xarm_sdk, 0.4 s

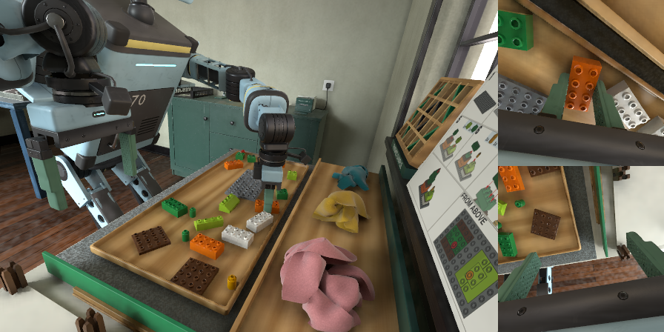R 395 -409 189, 0 0 -100, 1 -100 0, 110. L 578 -85 25, 0 0 -100, 32 -95 0, 31. Base. Camera 721 -639 373, -32 86 -39, 93 37 7
right.set_servo_cartesian([395.4, -409.2, 188.7, 179.8, 0.0, 0.4])
right.set_gripper_position(850)
left.set_servo_cartesian([577.7, -85.4, 25.3, 179.9, -0.2, 18.9])
left.set_gripper_position(237)
base.move(0.0, 0.0, 0.0)

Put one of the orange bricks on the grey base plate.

right.set_servo_cartesian([395.4, -409.1, 188.8, 179.8, 0.0, 0.4])
left.set_servo_cartesian([577.0, -84.0, 42.2, 179.9, -0.1, 18.9])
left.set_gripper_position(0)
